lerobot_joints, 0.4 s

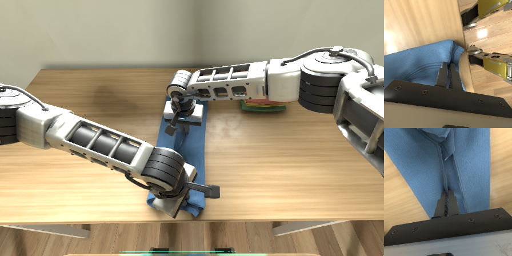R joints 76 3 -107 70 -102 68 -100, 462 24 823, 7 0 -100, 14 99 1, 5. L joints 66 23 -110 123 -128 72 -10, 235 21 823, 0 -14 -99, -88 46 -7, 6. Torso joints 461. Base. Head 0 54. Camera 113 0 1324, 58 0 -81, 0 -100 0
{"right_j1.pos": 76.1, "right_j2.pos": 3.5, "right_j3.pos": -107.1, "right_j4.pos": 70.3, "right_j5.pos": -102.1, "right_j6.pos": 67.6, "right_j7.pos": -100.1, "right_grip.pos": 4, "left_j1.pos": 66.2, "left_j2.pos": 23.1, "left_j3.pos": -110.4, "left_j4.pos": 123.2, "left_j5.pos": -127.8, "left_j6.pos": 71.7, "left_j7.pos": -9.7, "left_grip.pos": 6, "t1.pos": 461.2, "forward.pos": 0.0, "left.pos": 0.0, "turn_left.pos": 0.0, "pan.pos": 0.0, "tilt.pos": 54.4}

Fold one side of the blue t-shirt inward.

{"right_j1.pos": 76.1, "right_j2.pos": 3.5, "right_j3.pos": -107.1, "right_j4.pos": 70.3, "right_j5.pos": -102.1, "right_j6.pos": 67.6, "right_j7.pos": -100.1, "right_grip.pos": 8, "left_j1.pos": 66.1, "left_j2.pos": 23.4, "left_j3.pos": -110.6, "left_j4.pos": 123.7, "left_j5.pos": -128.2, "left_j6.pos": 71.8, "left_j7.pos": -9.5, "left_grip.pos": 7, "t1.pos": 461.2, "forward.pos": -0.1, "left.pos": 0.0, "turn_left.pos": 0.0, "pan.pos": -0.1, "tilt.pos": 54.4}
